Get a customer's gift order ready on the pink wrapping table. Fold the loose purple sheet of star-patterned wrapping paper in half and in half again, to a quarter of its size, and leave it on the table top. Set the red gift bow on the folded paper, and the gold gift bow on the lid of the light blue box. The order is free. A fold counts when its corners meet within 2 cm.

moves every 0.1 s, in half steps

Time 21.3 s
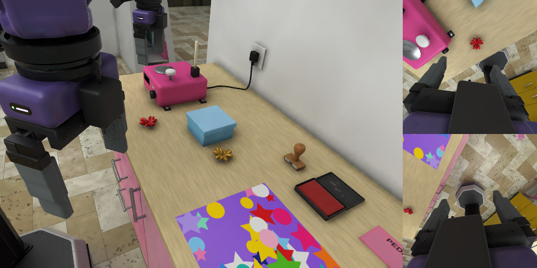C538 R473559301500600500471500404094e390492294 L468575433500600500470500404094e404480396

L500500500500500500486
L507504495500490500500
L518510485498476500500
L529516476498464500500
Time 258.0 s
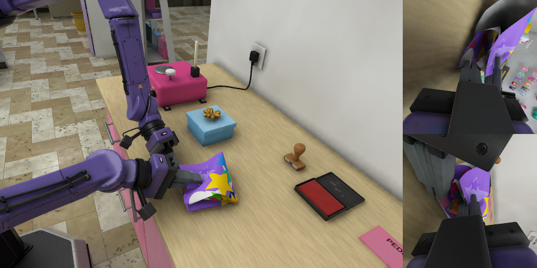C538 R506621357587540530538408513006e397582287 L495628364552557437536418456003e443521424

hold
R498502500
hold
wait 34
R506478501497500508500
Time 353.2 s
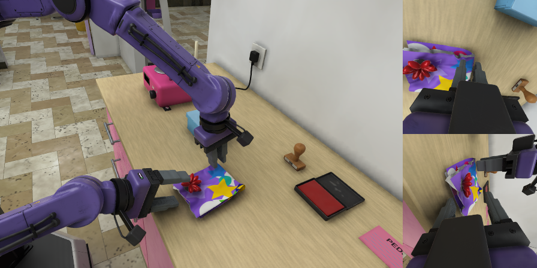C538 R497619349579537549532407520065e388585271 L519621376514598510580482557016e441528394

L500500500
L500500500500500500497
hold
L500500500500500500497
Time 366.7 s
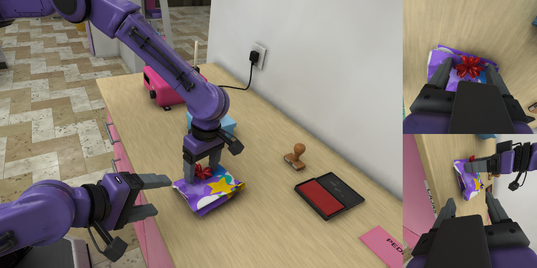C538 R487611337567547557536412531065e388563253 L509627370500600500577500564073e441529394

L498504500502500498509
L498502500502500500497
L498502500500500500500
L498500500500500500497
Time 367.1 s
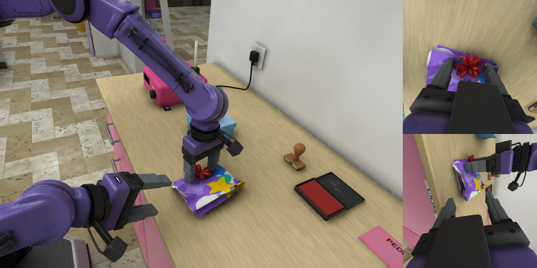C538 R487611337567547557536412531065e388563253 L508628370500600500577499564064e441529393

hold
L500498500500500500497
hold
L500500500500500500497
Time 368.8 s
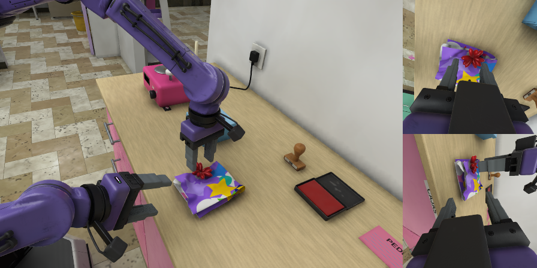C538 R487611337567547557536412531065e388563253 L507616368500600500576500564046e438520393

L500502500500500502497
L500500500
L500500500500500500497
hold
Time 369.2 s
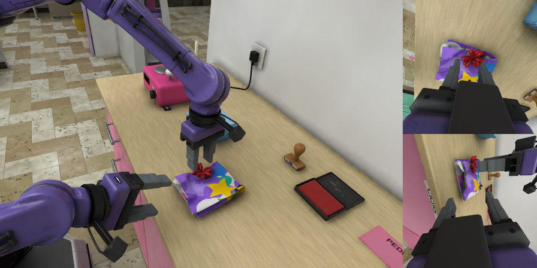C538 R487611337567547557536412531065e388563253 L507616368500600500576500564040e438521393

L500498500500500498497
hold
L500500500500500500497
hold
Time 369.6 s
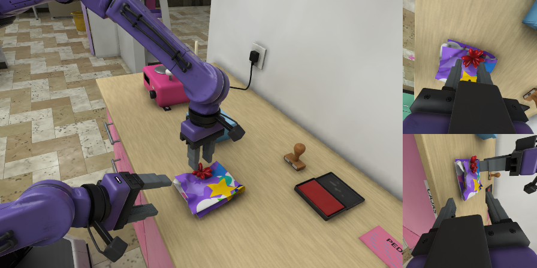C538 R487611337567547557536412531065e388563253 L507616368500600500577500564034e438520393

L498500500500500500497
hold
L500498500500500500497
L500500500
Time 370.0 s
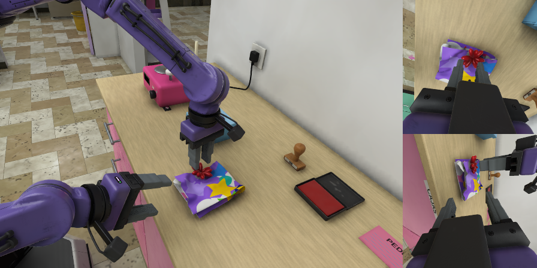C538 R487611337567547557536412531065e388563253 L507616368500600500576500564028e438520393

L500500500500500500497
hold
L500500500500500500497
hold
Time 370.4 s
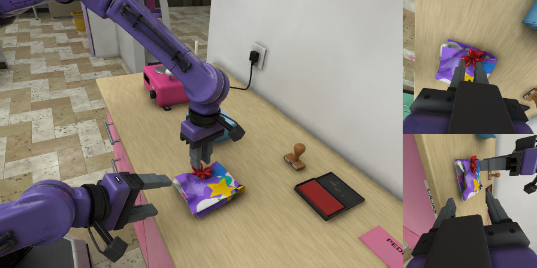C538 R487611337567547557536412531065e388563253 L507616368500600500576500564022e438520393

L500500500500500500497
hold
L500500500500500500497
hold
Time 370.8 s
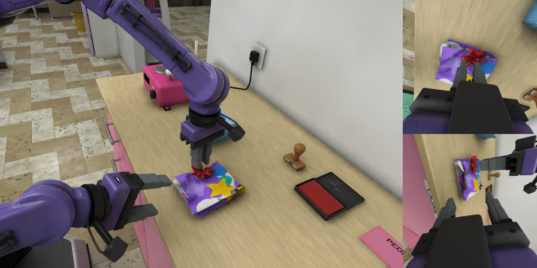C538 R487611337567547557536412531065e388563253 L507616368500600500576500564016e438520393

L498500500500500500497
hold
L500500500500500500497
hold
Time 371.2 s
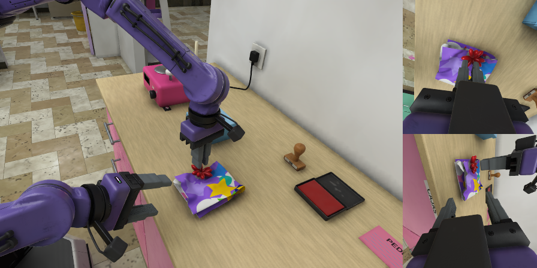C538 R487611337567547557536412531065e388563253 L507616368500600500576500564010e438520393

L500500500500500500497
hold
L500498500500500500540
L503494504500500500540
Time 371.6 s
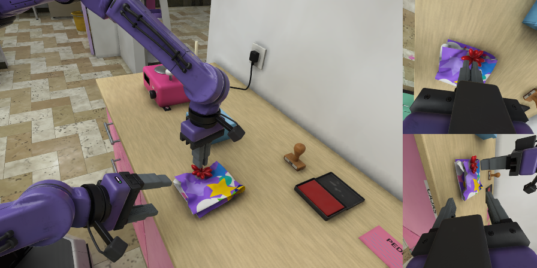C538 R487611337567547557536412531065e388563253 L507616368500600500576500564022e438520393

L507488509500502500540
L510488511500528500539
L507492509500566500500
L503496504500602500500
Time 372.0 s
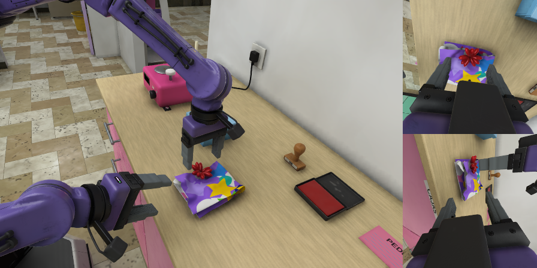C538 R487611337567547557536412531065e388563253 L508614369500600500587500549076e439520395

L500500502500620500500
L500500500500626500500
L500500500500628500500
L500500500500628500500
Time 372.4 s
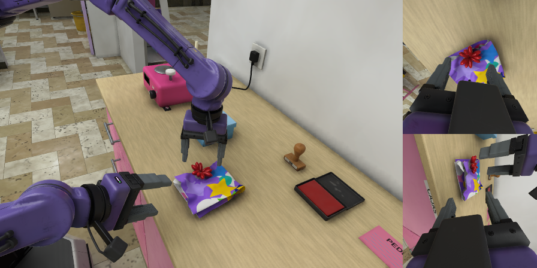C538 R487611337567547557536412531065e388563253 L508615369500600500598500481076e440520398

L500498500500628500500
L500500500500628500500e510508531
L500498500500628500500
L500500500500628500500
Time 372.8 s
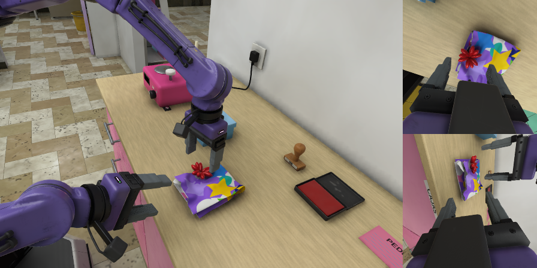C538 R487611337567547557536412531065e388563253 L508614369500600500562500422076e441521403

L500500500500626500500
L500500500500598500500
L498500500500560500500
hold
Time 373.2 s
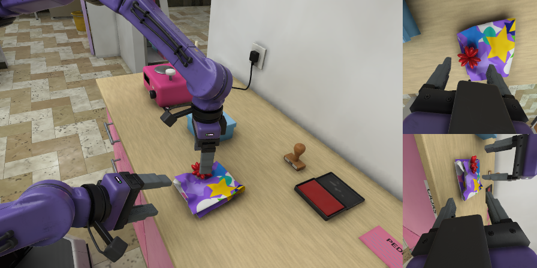C538 R487611337567547557536412531065e388563253 L508614369500600500515500401076e442522406

hold
L500498500
hold
L500504500500500500497
L500522500
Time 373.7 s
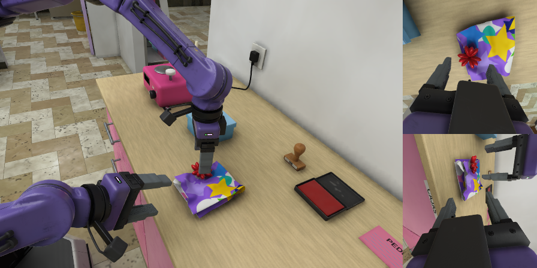C538 R487611337567547557536412531065e388563253 L508614369500600500514500401073e442522406

L500540500
L502554500
L502554500
L502544500
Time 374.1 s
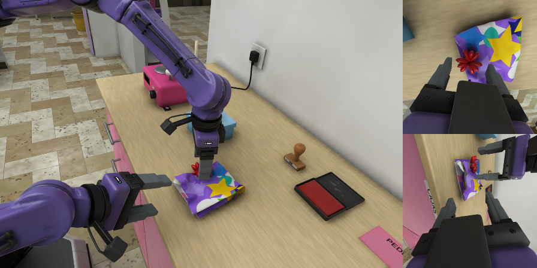C538 R487611337567547557536412531065e388563253 L509621369500600500514500401073e443527405

L500530502
L500522502
L500518500
L500518500
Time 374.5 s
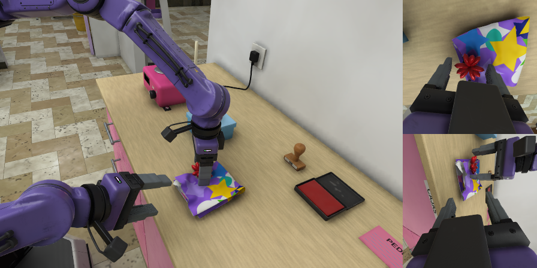C538 R487611337567547557536412531065e388563253 L509626369500600500514500401073e444530404

L500518500
hold
L500506500
hold
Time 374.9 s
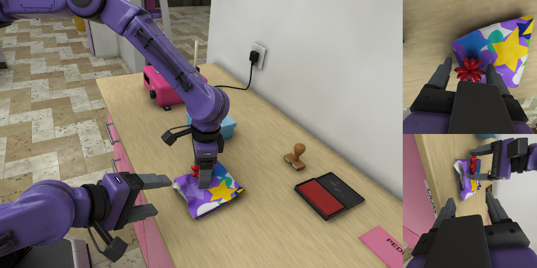C538 R487611337567547557536412531065e388563253 L509628369500600500514500401073e444532404

hold
hold
L500502500500500502497
hold
hold
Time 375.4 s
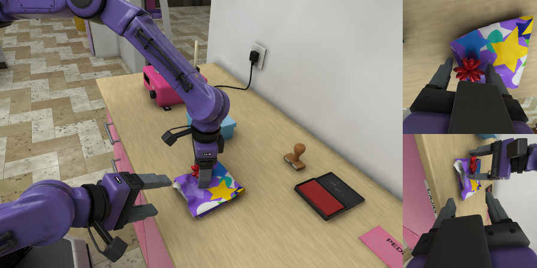C538 R487611337567547557536412531065e388563253 L509628369500600500514500401070e444532404

L498502500502500500497
hold
L498500500500500500497
L500500500500500500500
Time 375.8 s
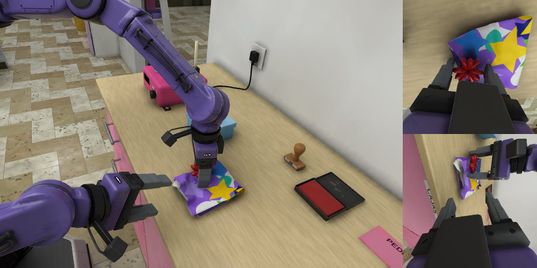C538 R487611337567547557536412531065e388563253 L509629369500600500514500401064e444532404

L500500502500500500497
hold
L500500502500500500497
L500500500
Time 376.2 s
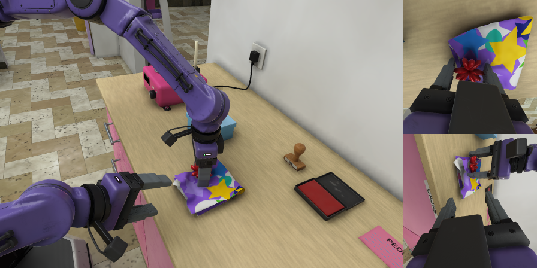C538 R487611337567547557536412531065e388563253 L509628369500600500514500401060e444532404

hold
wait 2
L500488500500500500497
L500476500500500500496
L500460500500500498509e498470512
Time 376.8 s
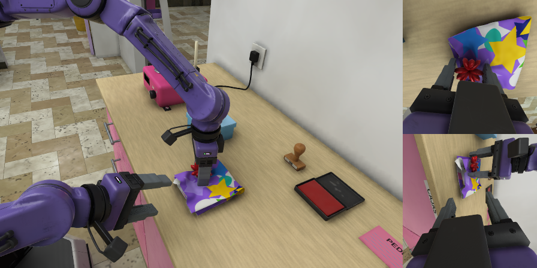C538 R487611337567547557536412531065e388563253 L509627369500600500514500401057e444531404

L500450498500500498497
L495446493
L490446485
L490462485
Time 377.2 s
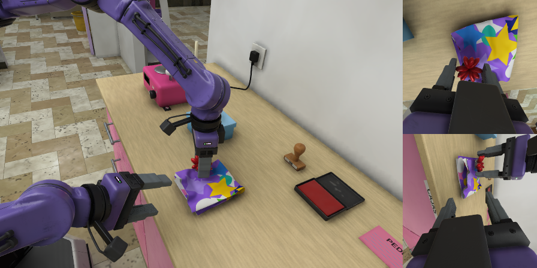C538 R487611337567547557536412531065e388563253 L508619369501600500514500401055e443525406

L493478491
hold
L500498500500500502497
L500500500500500502496
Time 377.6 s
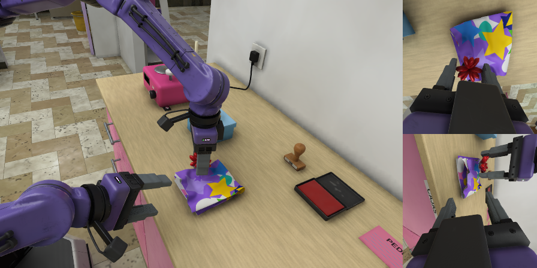C538 R487611337567547557536412531065e388563253 L507616367501600500514500401054e443523405

L500500500500500500509
L500500500500500500497
hold
hold
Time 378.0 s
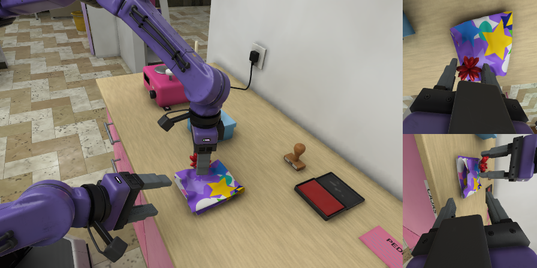C538 R487611337567547557536412531065e388563253 L507616367500600500514500401052e443524405

L500500500500500500496
L500500500500500500509
L498500500500500500497
hold
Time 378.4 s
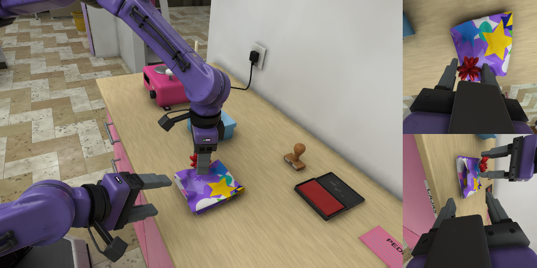C538 R487611337567547557536412531065e388563253 L507617367500600500514500401050e443524405

hold
L486496488500500500496
L473494478500500500509
L463496467500500500497
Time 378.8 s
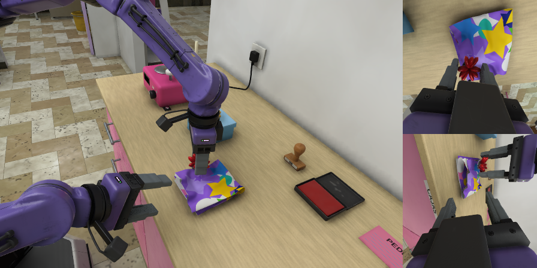C538 R487611337567547557536412531065e388563253 L506616366500600500514500401047e442522405

L461504467500500500496
L470516474500500500509
L482526484500500500497
L493532493
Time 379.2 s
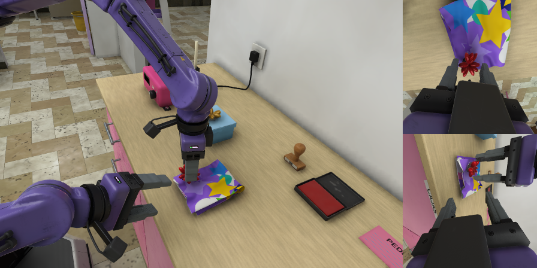C538 R487611337567547557536412531065e388563253 L501618361500600500514500401044e441520403

L496534499500500500497
L498528500
L498518500500500500497
hold
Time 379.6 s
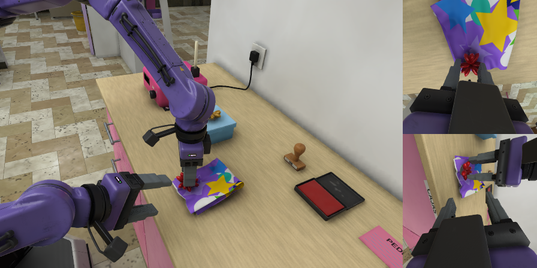C538 R487611337567547557536412531065e388563253 L500623361500600500514500401038e442523402

L500502500500500500497
L500500500
L500500500500500500497
hold
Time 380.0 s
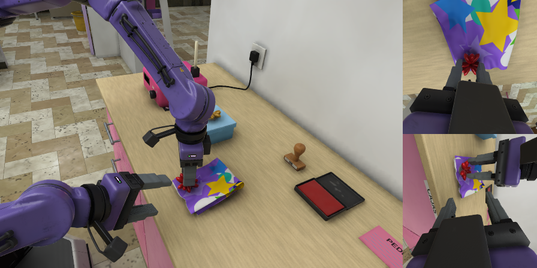C538 R487611337567547557536412531065e388563253 L500623361500600500514500401032e442523402

L500500500500500500497
hold
L500500500500500500497
hold
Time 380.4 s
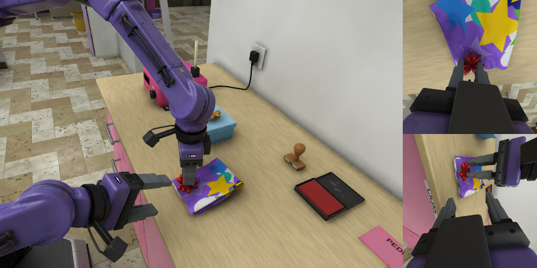C538 R487611337567547557536412531065e388563253 L500623361500600500514500401026e442523402

L500500500500500500497
hold
L500500500500500500497
hold
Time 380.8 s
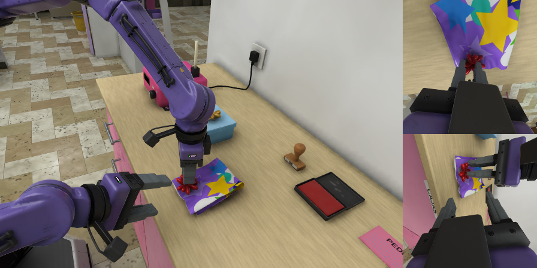C538 R487611337567547557536412531065e388563253 L500623361500600500514500401020e442523402

L500502500500500500497
L500506500
L500510500500500500497
hold
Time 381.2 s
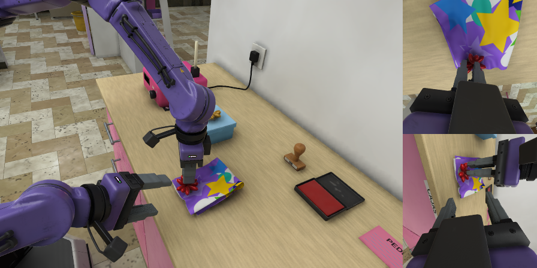C538 R487611337567547557536412531065e388563253 L500623361500600500514500401014e442523401

L500506500500500500497
hold
L500502500500500500497
hold
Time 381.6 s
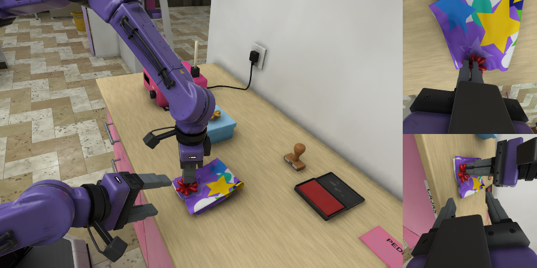C538 R487611337567547557536412531065e388563253 L500624361500600500514500401007e442524401

L500502500500500500497
hold
hold
L500496500
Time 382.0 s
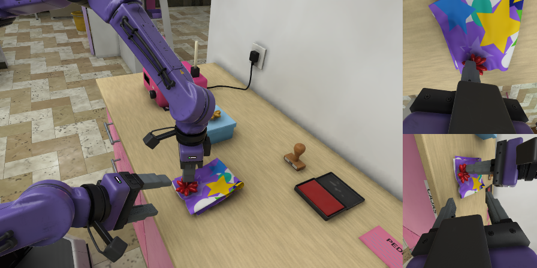C538 R487611337567547557536412531065e388563253 L500624361500600500514500401000e442524401

L500492500
L500486500
L500484500
L500480500
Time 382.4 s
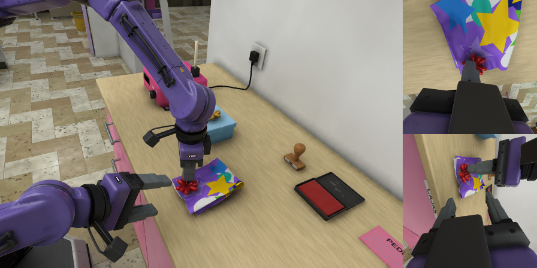C538 R487611337567547557536412531065e388563253 L500622361500600500514500401000e442523402

L500478500
L500474500
L500474500
L500468500
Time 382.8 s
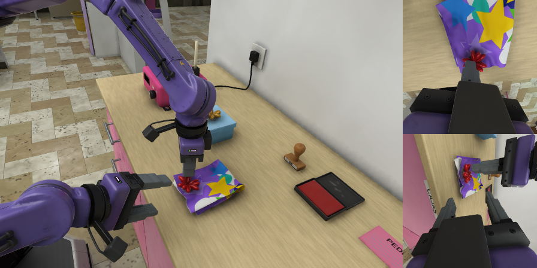C538 R487611337567547557536412531065e388563253 L500619361500600500514500401000e441520402

L500464502500500500520
L505456503
L509454505
L509462505
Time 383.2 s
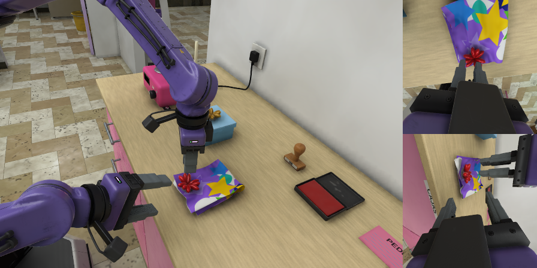C538 R487611337567547557536412531065e388563253 L501612362500600500514500401020e440517403

hold
hold
hold
hold
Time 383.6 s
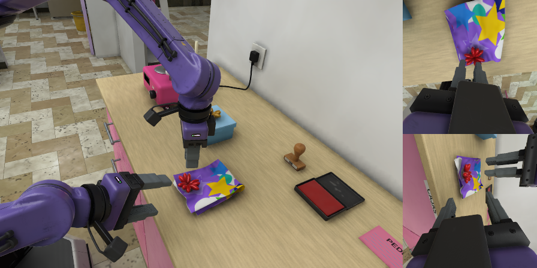C538 R487611337567547557536412531065e388563253 L502610362500600500514500401020e440516404

L496522488500500500494
L491542479
L488558473
L491556479
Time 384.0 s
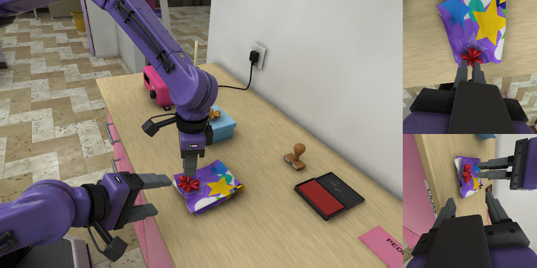C538 R487611337567547557536412531065e388563253 L500616359500600500514500401014e440519401

L494546487
L497536494500500500500
L498526498
L498518500
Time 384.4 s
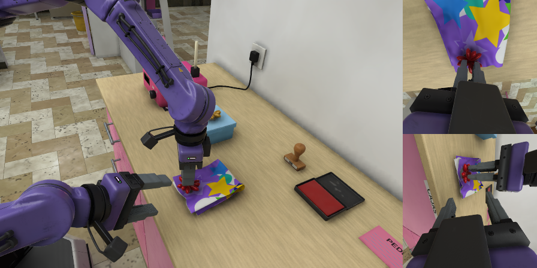C538 R487611337567547557536412531065e388563253 L500622358500600500514500401014e441523399

L498510502
L497504505
L495502509
L492500513
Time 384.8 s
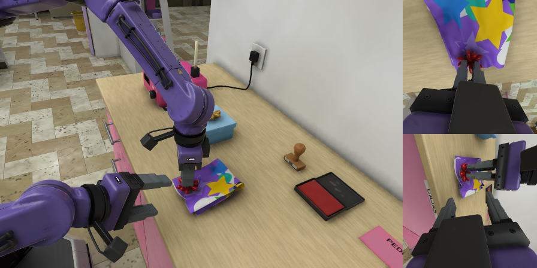C538 R487611337567547557536412531065e388563253 L499623359500600500514500401014e441523399

L490500517
L488498518
hold
hold
